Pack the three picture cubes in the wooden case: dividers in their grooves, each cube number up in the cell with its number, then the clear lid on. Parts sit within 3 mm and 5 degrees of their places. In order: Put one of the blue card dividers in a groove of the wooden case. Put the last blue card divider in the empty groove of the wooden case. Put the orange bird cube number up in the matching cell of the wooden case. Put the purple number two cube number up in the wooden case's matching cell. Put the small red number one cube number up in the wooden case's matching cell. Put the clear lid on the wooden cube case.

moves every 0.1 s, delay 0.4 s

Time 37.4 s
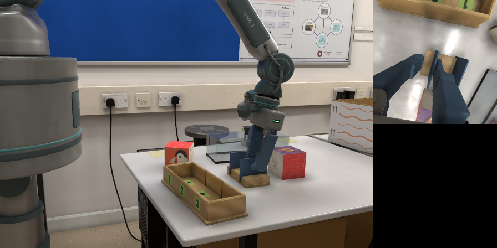C512 R542570451480598494469500595027e494434455

hold
hold
R499498501
hold
hold
hold
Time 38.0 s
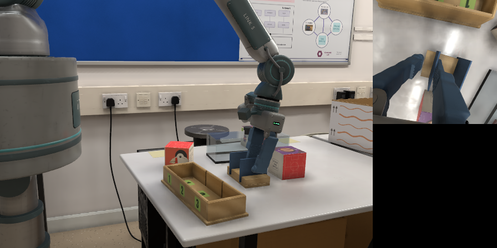C512 R542571450480598494469500595026e494435455

hold
R499494500
R498487499
R493476494
R486469488
R476468477499498502500
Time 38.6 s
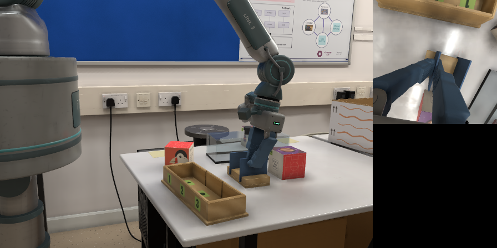C512 R542571450480598494469500595001e494435455

R467472468498496504500
R461479462498494505500
R459485459497493506500
R457492459497493506500
R459497462498495505500
